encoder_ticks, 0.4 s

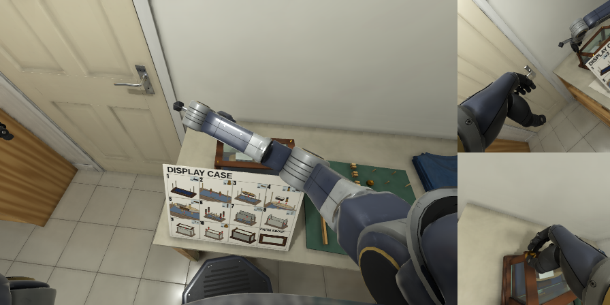R joints -1 50 -59 63 4 -94 89, 581 -46 979, 1 0 -100, 76 -65 1, 12, tips 16 34 123, 23 60 125, 6 61 125, -10 40 66, -21 39 59. L joints 94 67 -45 102 99 -94 -28, 375 413 1260, 18 -11 -98, -85 49 -21, 66, tips 15 -6 125, 21 -87 125, 4 -87 125, -12 -88 122, -27 -89 109. Torso joints 728. Base. Head -9 56. Camera 100 -8 1577, 55 -8 -83, -15 -99 0
2039,2620,1380,2769,2089,980,3061,12,16,34,123,23,60,125,6,61,125,-10,40,66,-21,39,59,3123,2813,1536,3203,3176,976,1735,66,15,-6,125,21,-87,125,4,-87,125,-12,-88,122,-27,-89,109,728,0,0,2048,1951,2691

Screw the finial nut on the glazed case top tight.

1964,2649,1408,2632,2109,955,3200,0,16,41,122,23,58,124,6,60,124,-10,41,62,-21,40,56,3115,2814,1531,3200,3171,981,1736,66,15,-6,125,21,-87,125,4,-88,125,-12,-88,122,-27,-90,109,728,0,0,2048,1951,2691
